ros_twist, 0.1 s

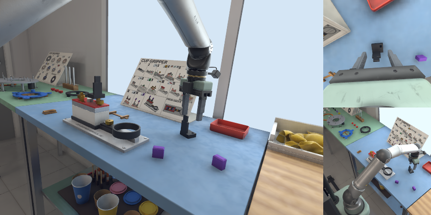R 657 -34 80, 0 0 -100, -35 -94 0, 63. Base. Camera 114 -286 246, 79 56 -25, 59 -80 8

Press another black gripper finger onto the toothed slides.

twist: {linear: {x: -0.002, y: -0.003, z: -0.117}, angular: {x: 0.00, y: 0.00, z: 0.00}}
gripper: {position: 0.063}
cmd_vel: {linear: {x: 0.000, y: 0.000}, angular: {z: 0.00}}
